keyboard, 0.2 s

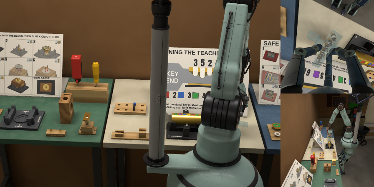R 388 1058 1568, 0 100 0, -98 0 19, 17, tips 0 -24 147, 7 11 142, -7 11 142. Base. Camera 1163, 0 53 85, 100 -1 0

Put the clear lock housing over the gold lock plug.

> a9 r15 w1 e7 x16
